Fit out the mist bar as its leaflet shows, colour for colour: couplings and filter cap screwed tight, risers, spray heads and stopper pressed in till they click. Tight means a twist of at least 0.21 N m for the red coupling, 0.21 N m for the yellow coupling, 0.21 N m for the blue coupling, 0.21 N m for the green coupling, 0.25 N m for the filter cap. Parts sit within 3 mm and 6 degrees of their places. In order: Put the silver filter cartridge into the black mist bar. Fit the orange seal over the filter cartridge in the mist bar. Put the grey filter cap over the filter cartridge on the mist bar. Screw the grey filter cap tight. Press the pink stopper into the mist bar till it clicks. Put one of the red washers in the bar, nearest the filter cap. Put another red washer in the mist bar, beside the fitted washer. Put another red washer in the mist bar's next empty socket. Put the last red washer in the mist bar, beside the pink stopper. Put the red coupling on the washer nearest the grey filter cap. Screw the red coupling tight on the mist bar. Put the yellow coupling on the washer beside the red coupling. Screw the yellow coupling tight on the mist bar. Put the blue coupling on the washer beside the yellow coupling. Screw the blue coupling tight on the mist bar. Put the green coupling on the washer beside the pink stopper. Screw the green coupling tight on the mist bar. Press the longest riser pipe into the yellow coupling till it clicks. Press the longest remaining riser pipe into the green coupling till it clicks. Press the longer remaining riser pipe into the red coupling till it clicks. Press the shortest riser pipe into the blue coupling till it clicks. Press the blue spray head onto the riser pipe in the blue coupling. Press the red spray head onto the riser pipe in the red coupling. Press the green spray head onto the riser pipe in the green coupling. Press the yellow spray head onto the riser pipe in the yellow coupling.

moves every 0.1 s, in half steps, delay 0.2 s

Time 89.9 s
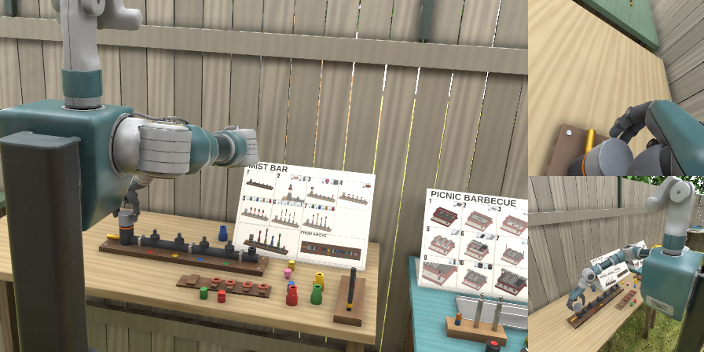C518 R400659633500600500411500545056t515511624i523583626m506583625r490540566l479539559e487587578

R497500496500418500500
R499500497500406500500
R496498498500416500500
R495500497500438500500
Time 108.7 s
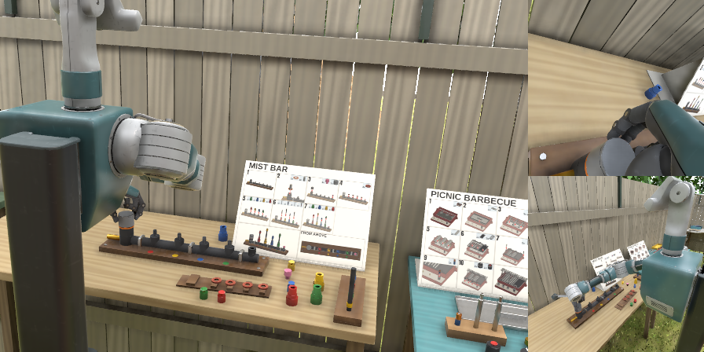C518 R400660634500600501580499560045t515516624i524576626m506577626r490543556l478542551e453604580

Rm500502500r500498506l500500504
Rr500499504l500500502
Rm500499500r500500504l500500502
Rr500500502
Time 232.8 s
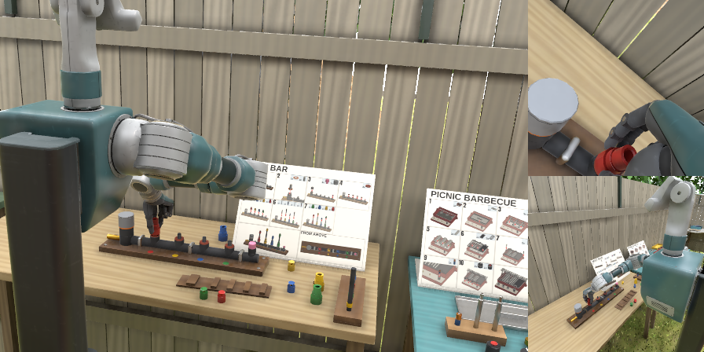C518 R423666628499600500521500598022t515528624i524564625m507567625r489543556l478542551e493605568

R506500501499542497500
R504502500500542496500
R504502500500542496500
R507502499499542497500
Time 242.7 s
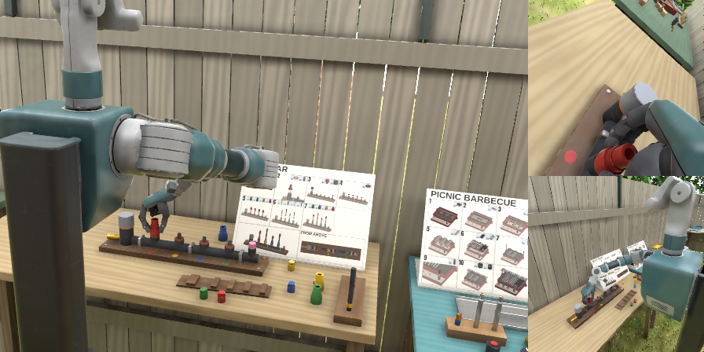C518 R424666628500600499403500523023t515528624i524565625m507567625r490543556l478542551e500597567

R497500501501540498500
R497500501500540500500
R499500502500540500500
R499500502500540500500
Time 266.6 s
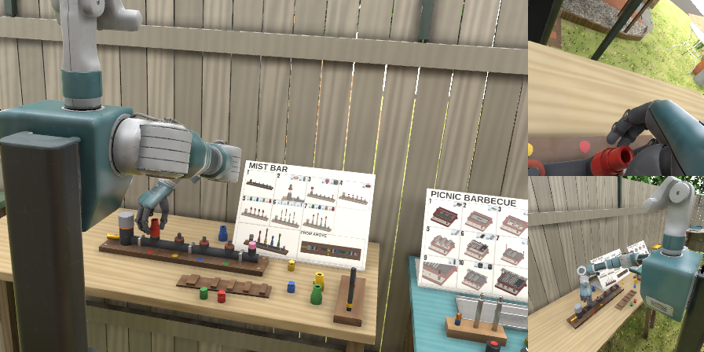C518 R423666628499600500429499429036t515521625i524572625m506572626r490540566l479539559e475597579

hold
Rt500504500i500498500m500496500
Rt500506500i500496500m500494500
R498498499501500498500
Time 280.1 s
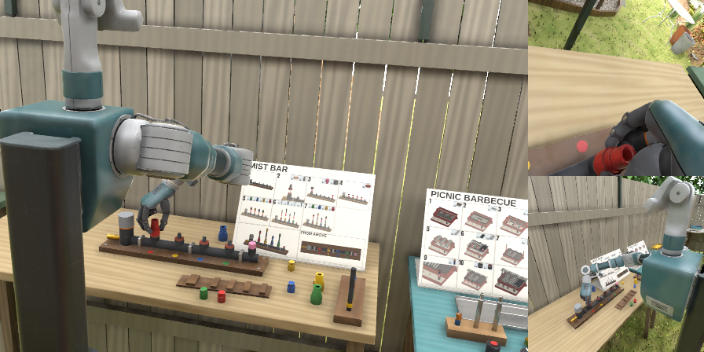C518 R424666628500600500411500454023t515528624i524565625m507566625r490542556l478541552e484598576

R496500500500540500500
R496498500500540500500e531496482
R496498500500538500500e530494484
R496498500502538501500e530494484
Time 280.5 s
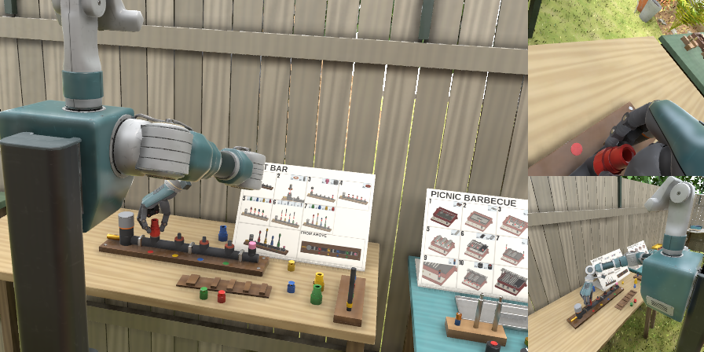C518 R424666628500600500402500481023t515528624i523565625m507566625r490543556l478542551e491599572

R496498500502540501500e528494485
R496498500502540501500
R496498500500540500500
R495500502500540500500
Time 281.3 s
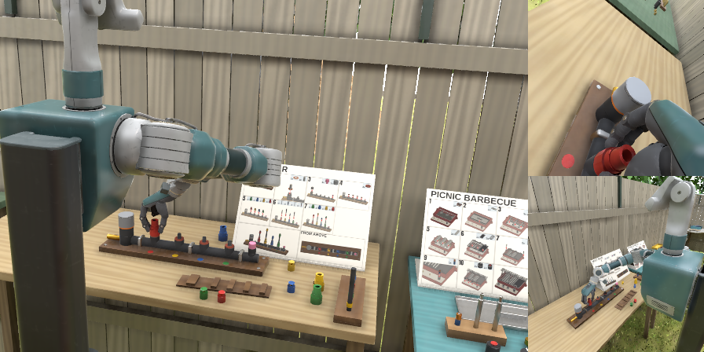C518 R423666628500600499407500537023t515527624i523565625m507566625r490543556l478542551e502595567

R496498503500540500500e507488499
R496498503501540498500e505498498
R496498503501540498500
R498498504502540501500
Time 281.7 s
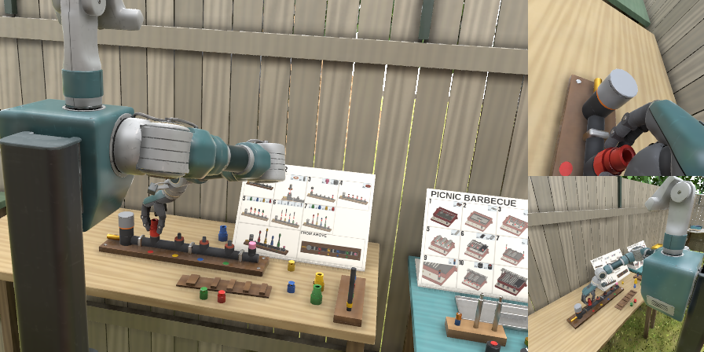C518 R423666628500600499421500562023t515527625i523564625m507566625r490543556l478542551e504592566

R498498504502540501500
R498498504501540498500
R496498503501540498500
R496498503501542498500
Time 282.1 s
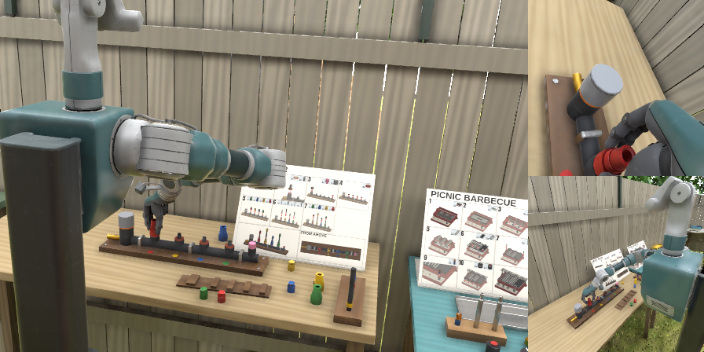C518 R423666628499600500441500581023t514527625i523564625m507566625r490543556l478542551e505596565

R498498504501542498500
R498498504501540498500
R498498504501540498500e481516506
R498498504501540498500
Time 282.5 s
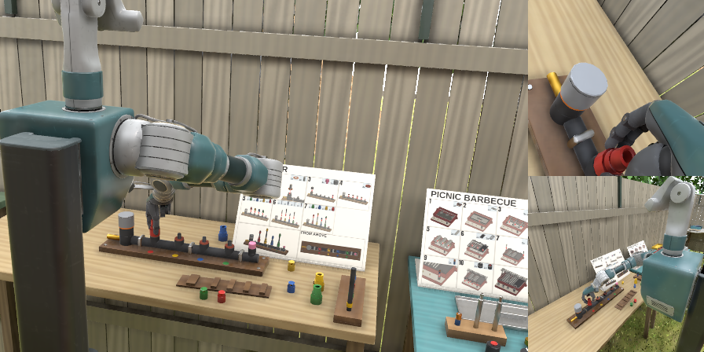C518 R423666628499600499467500594023t514527624i523564625m507566625r490543556l478542551e502602564

R498498504502540496500
R500498504502540496500
R500498504501540498500t507530489i499490497
R501498503501542498500
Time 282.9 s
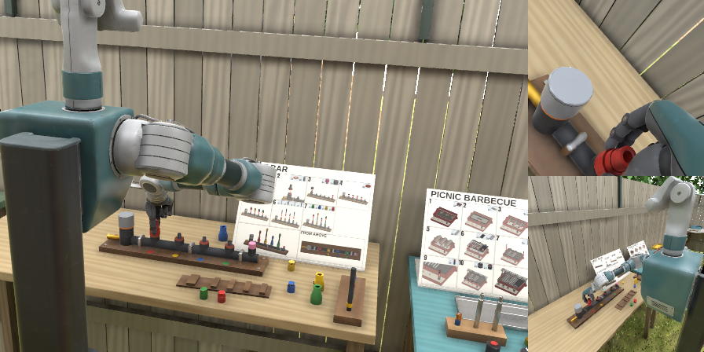C518 R423666628499600500495500600023t512527624i523564625m507566625r490543556l478542551e498605565

R501498503501542498500
R501500503501542498500e467510512
R501498503501538498500
R501498503499534497500t510531489m498485494
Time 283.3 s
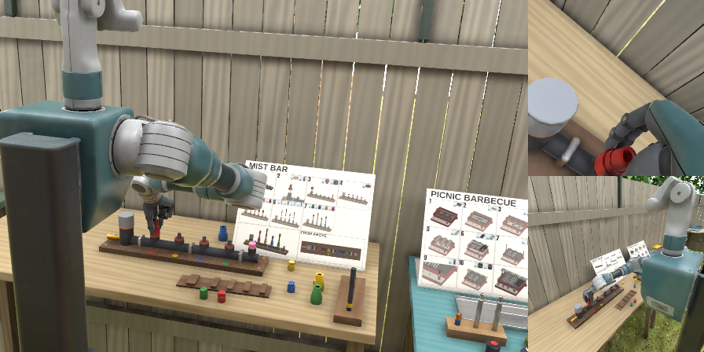C518 R423666628499600500523500597022t512527624i524563625m507566625r490543556l478542551e493610566

R502498501499528497500
R504498502499520497500
R502498501501512498500t513531489
hold
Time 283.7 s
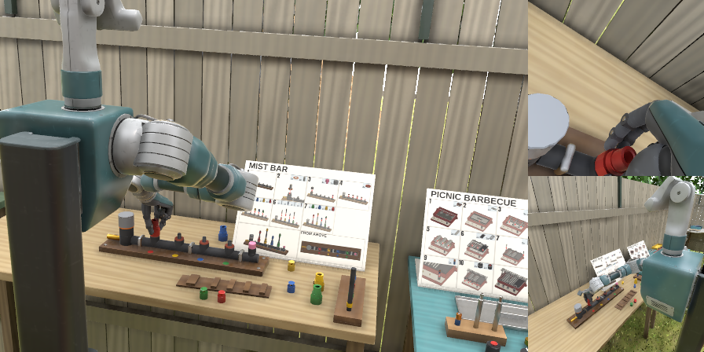C518 R423666628499600500543501590022t510527624i524563624m506567625r490543556l478542551e487611568

hold
Rt513528490m500487495
Rt506513497i499496499m500494498
Rt500499500i500501500m500501500
Rt500499500
R502498501499502497500t501499500i500502500m500502500
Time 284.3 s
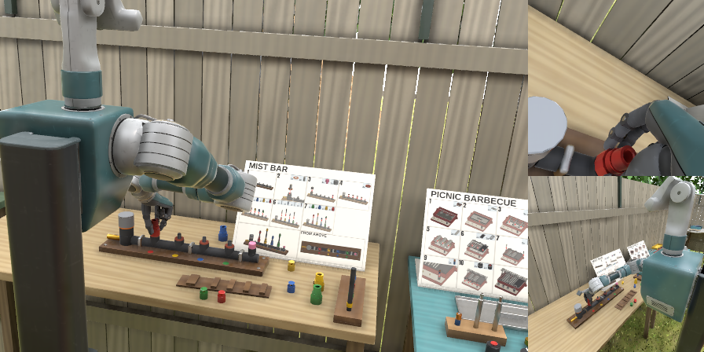C518 R423666628499600500545500589022t510527624i524563625m505567625r490543556l478542551e486612568

Rt501500500i500503500m500502500
Rt501498500i500504500m500504500
R498500499t503496499i500506500m500505500r500500503l500498504
Rt505496499i499505500m501503500r500499504l500499503
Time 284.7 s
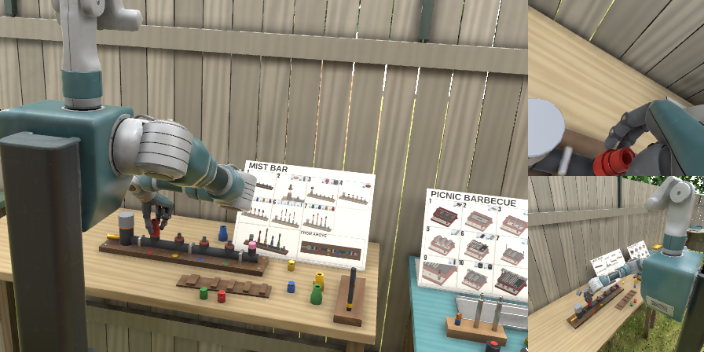C518 R423666629500600500546500589028t509523625i524565625m505569625r490543556l478542551e486612568

Rt505498500i499504501r500498507l501498506
Rt503500500r500499504
Rr500501504l500500503
Rt500502500r500500502l500500502
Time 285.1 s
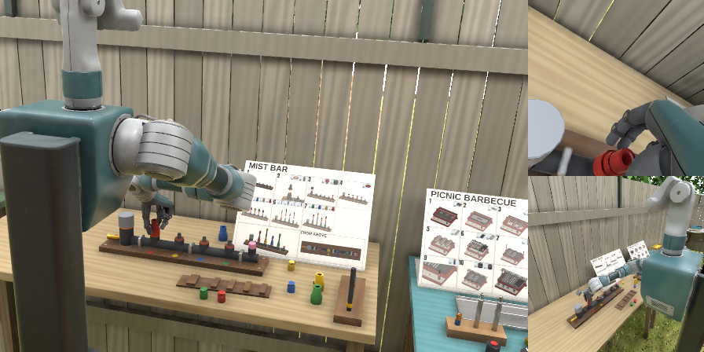C518 R423666629500600500546500589037t514520624i524571625m506573625r490542560l478540555e486612568

Rr500500502l500500502
hold
Ri500498500m500499500r500499502
Rt500504500i500494500m500495500
hold
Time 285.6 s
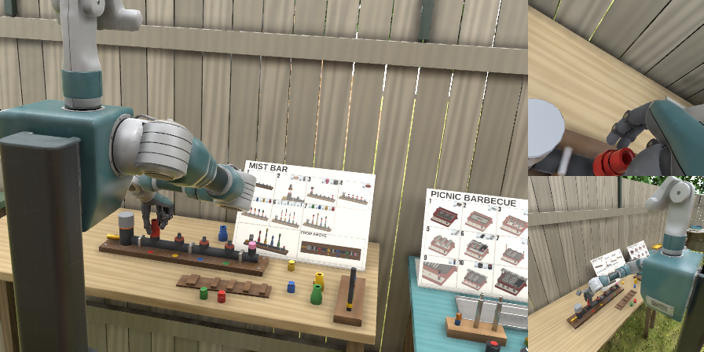C518 R423666629500600500546500589036t515521624i524572626m506573625r490541565l479539559e486612568

Rt500504500i500494500m500495500
Rt500499500i500494500m500495500
Ri500494500m500495500
Ri500498500m500495500
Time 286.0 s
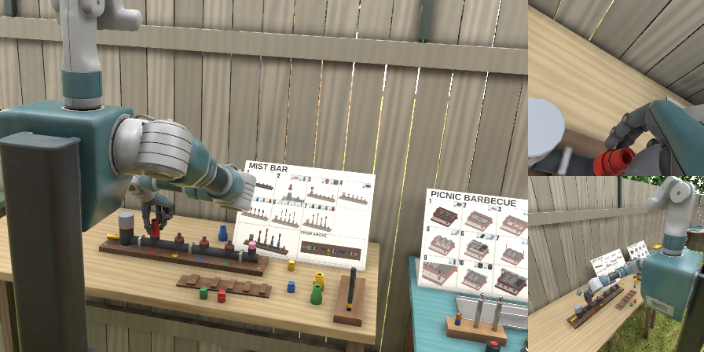C518 R423666629500600500546500589028t515523624i524565626m506567625r490540566l479539559e486612568

Rt501512498i499495498m500497498r500500499
Rt503526493i498490496m499492496r500500497l500500498
Rt503533489i498486494m499488494l501500497
Rt503526492i498488496m499490496r500500497
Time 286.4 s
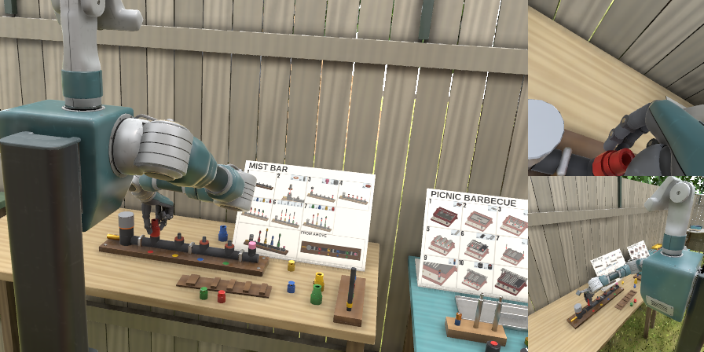C518 R423666629500600500546500589025t515523624i524562626m506564625r490540566l479539559e486612568

Rt503526491i498486495m500488495r500500497l501501498
Rt503527491l500500498
Rm500487495r500500497l500500498
R499498502r500500497l500500498
hold
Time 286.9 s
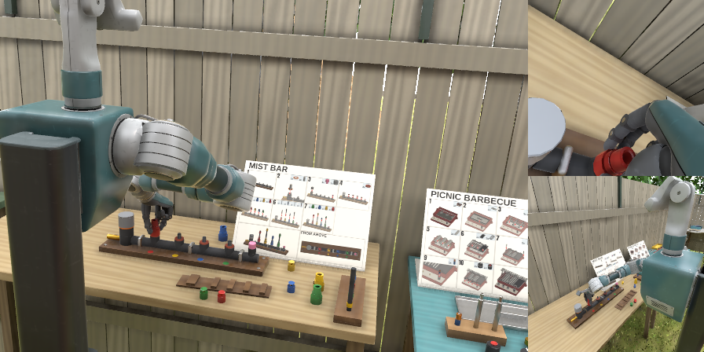C518 R423666629500600500546500589023t514525624i524562625m506564625r490540561l479540555e486612568

Rt504531489i497485494m500487494r500501497l500501498
Rt504534487i497483494m499485493l500501498
Rt505536486m499484493
R500498500500502500500r500501499l500501499
R500498500500504500500i497483493l500501499
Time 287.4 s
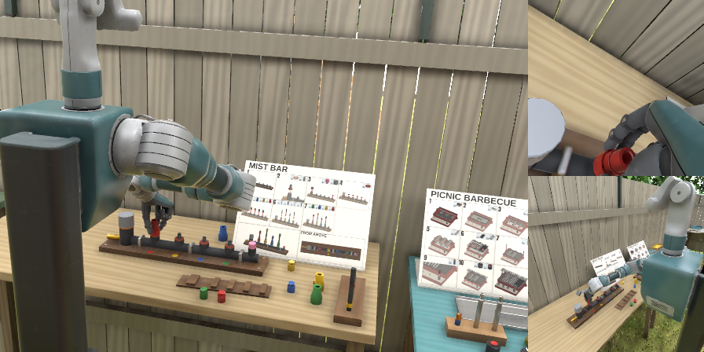C518 R423666629500600500546500589022t514525624i524562625m506564625r490541557l479541552e486612568

R500498500501508498500
R500498500501512498500t505536485r499501499
R500498500500514500500
R500498500500516500500
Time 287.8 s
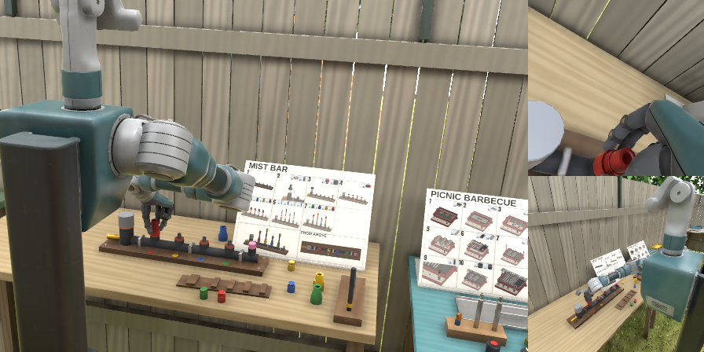C518 R423666629500600500549500587022t514525624i524561625m505563625r490542557l478542551e485612568

R500498500501518498500
R502498501501520498500
R502498501500520500500
R503498499500518500500t510536486r500501500
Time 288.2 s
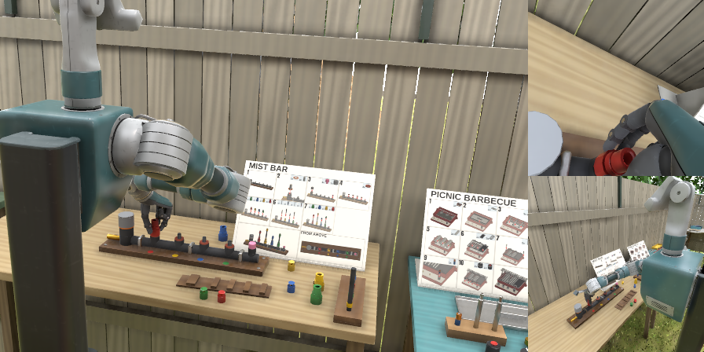C518 R423666629500600500559500581022t511525624i524561625m505564625r490542556l478542551e482613569

R503498499501518498500
R503498499501518498500t512536485m500483492
R503498499500518500500
R503498499500514500500t514536485e490498506
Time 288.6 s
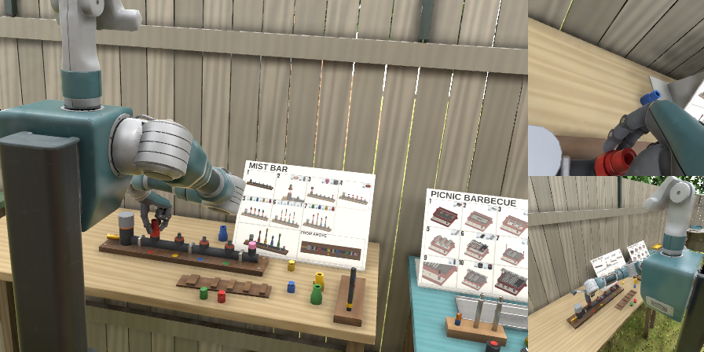C518 R423666629500600500568500574022t509525624i524560625m506564625r490543556l478542551e479615569

R503498499501510498500
R503498499501506498500
Rt516537485
hold
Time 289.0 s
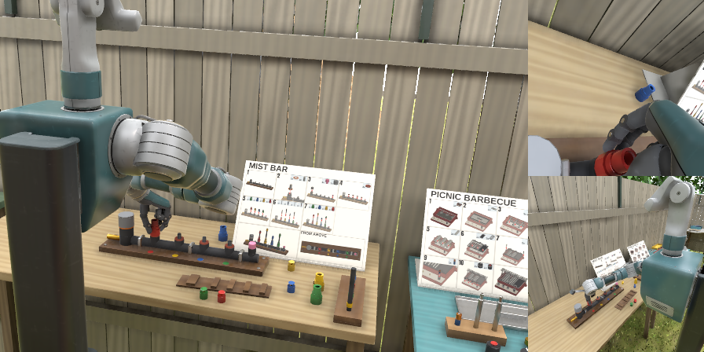C518 R423666629500600500573500568022t509525624i525560625m507565625r490543556l478542551e477615570

hold
Rt511525492i497489496m499488495
Rt502506499i499497499m500497499
Rt500499500i500501500m500501500
R501498498t500499500i500502500m500501500
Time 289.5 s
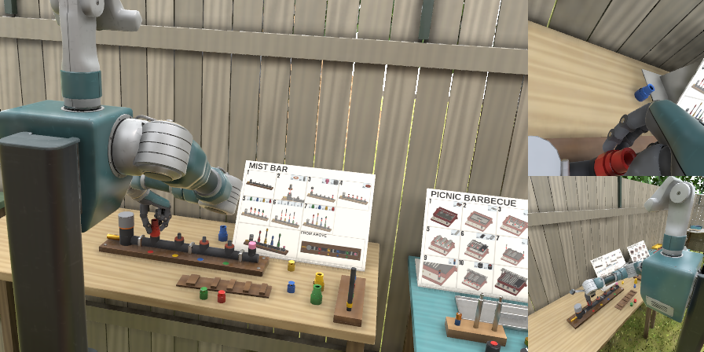C518 R423666629500600500573500568022t509525624i525560625m507565625r490543556l478542551e477615570

Rt501499500i500502500m500502500
Rt501499500i500502500m500503500
Rt502496500i500509500m500507500r500499502l500499501
Rt504497500i499509500r500500504l500500503
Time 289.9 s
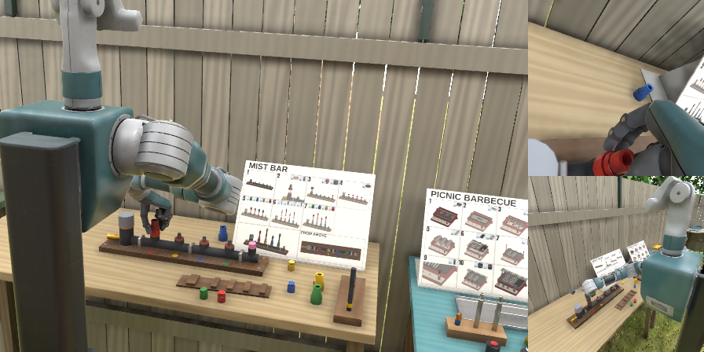C518 R424666629500600500574500567028t509522624i525563625m507566625r490543556l478542551e477615570

Rt505499500m499504500r500499504l500499503
Rt504502500r500497505l501498506
Rr500497504
Rr500498504l500500503
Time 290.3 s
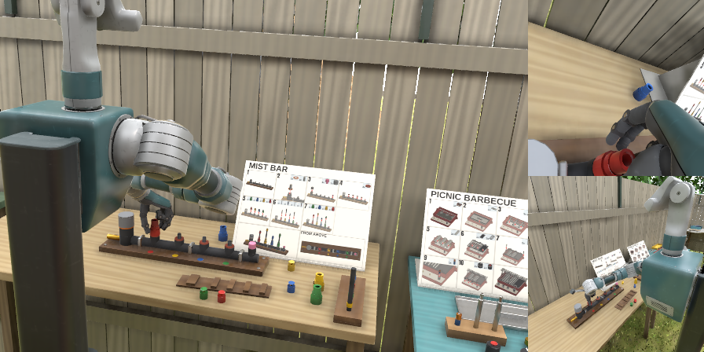C518 R424666629500600500574500567038t513519624i524571625m507572625r490542560l478541554e477615570

Rl500500502
Rr500500502
hold
Rr500501501
Rr500501501l501500501
hold
R496500498
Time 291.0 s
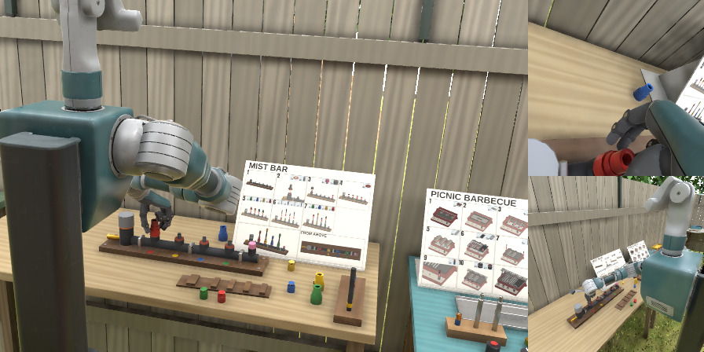C518 R424666629500600500574500567036t514521624i524572625m506573625r490540566l479539559e477615570

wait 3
R499490497t501497500i500504500m500503500
R499480497
R498464499
R498454499
R504444496
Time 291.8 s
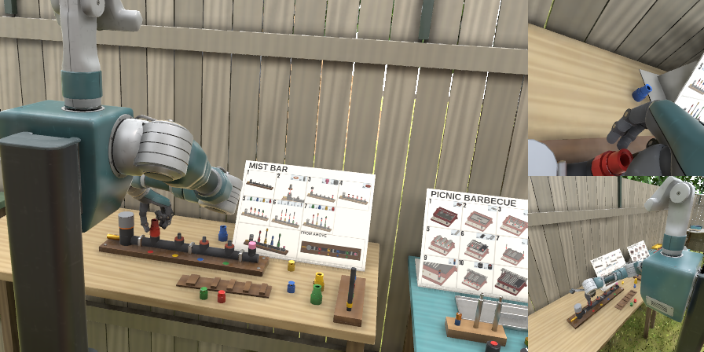C518 R424664629500600500574500567040t515519624i524575625m506575625r490540566l479539560e477614570

R516442490e524474505
R539456481500496500500
R560476474500492500500
R576494469500490500500
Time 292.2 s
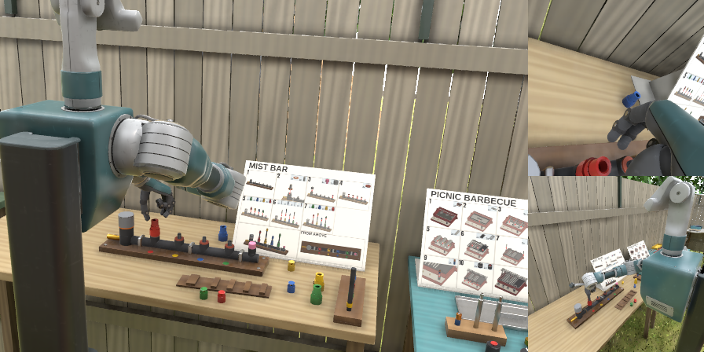C518 R425654628500600500574500567042t515518624i524576625m506575625r490540566l479539560e480611572

R584502466500490500500e587492452
R587506465500490500500e590488447
R586506463500490500500e586486440
R585506464498490499500e582484436
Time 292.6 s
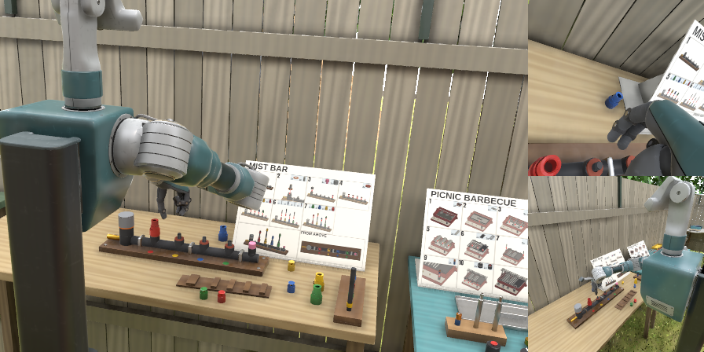C518 R440651623500600500569500572042t515518624i524576625m506575625r490540566l479539560e495609564

R586504467498490499500e577480431
R586506467500492500500e574476425
R587506465500492500500
R587506465500490500500
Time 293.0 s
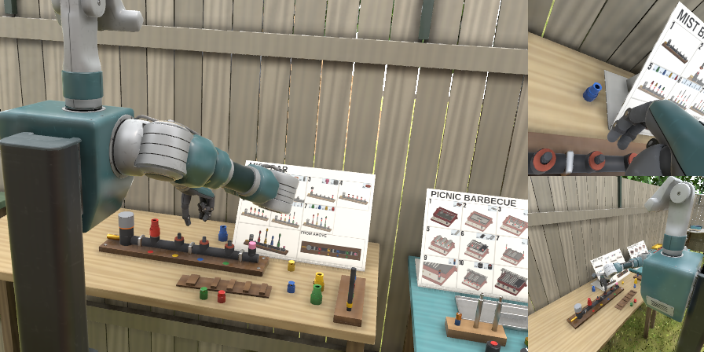C518 R459653616500600500564500577042t515518624i524576625m506575625r490540566l479539560e513605551

R585506464500490500500
R585504464500490500500
R585504464500490500500
R588506464500490500500e540452412
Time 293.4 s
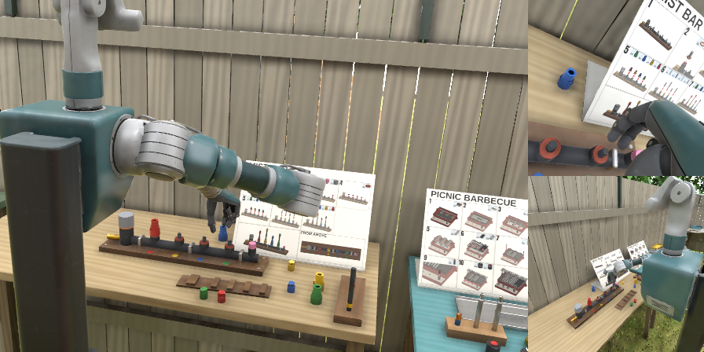C518 R477654609500600500559500581042t515518624i524576625m506575625r490540566l479539560e526600534

R588506464500490500500
R587504465500490500500
R585506464500490500500
R585506464501492498500
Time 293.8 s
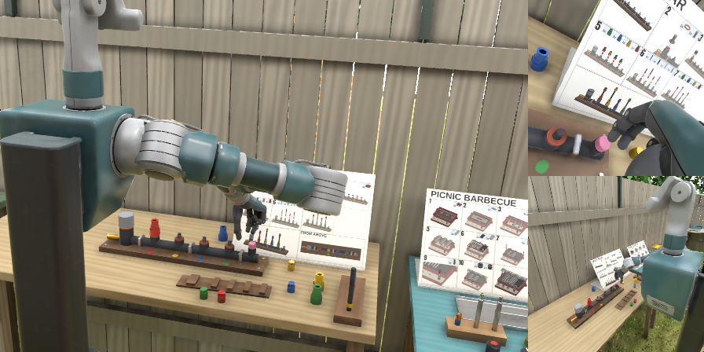C518 R496655602500600500552500585042t515518624i524576625m506575625r490540566l479539560e534591516

R586506463500492500500
R588506464500490500500
R587506465502490501500
R587506465502490501500
